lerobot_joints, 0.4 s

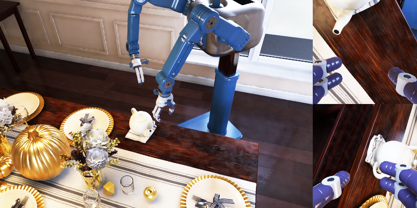R joints 115 16 106 76 -41 -166, 500 -134 167, 13 71 -70, 15 68 72, 38, tips 0 -28 145, 12 27 146, -12 27 146. L joints 132 8 102 -10 -29 11, 539 265 230, 1 -1 -100, -99 -14 -1, 59, tips 0 39 145, 12 -37 147, -12 -37 147. Torso joints 837. Camera 1003 1125 1220, -32 -66 -68, -89 46 -2
{"right_j1.pos": 115.5, "right_j2.pos": 16.3, "right_j3.pos": 105.7, "right_j4.pos": 75.8, "right_j5.pos": -40.6, "right_j6.pos": -165.7, "right_grip.pos": 30, "right_thumb_x.pos": 0.0, "right_thumb_y.pos": -28.2, "right_thumb_z.pos": 145.5, "right_index_x.pos": 11.5, "right_index_y.pos": 27.0, "right_index_z.pos": 146.2, "right_middle_x.pos": -11.5, "right_middle_y.pos": 26.9, "right_middle_z.pos": 146.4, "left_j1.pos": 132.5, "left_j2.pos": 8.4, "left_j3.pos": 101.9, "left_j4.pos": -10.3, "left_j5.pos": -29.3, "left_j6.pos": 10.9, "left_grip.pos": 47, "left_thumb_x.pos": 0.0, "left_thumb_y.pos": 39.2, "left_thumb_z.pos": 145.0, "left_index_x.pos": 11.5, "left_index_y.pos": -37.4, "left_index_z.pos": 146.7, "left_middle_x.pos": -11.5, "left_middle_y.pos": -37.4, "left_middle_z.pos": 146.5, "t1.pos": 836.9}

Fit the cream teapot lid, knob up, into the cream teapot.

{"done": true}
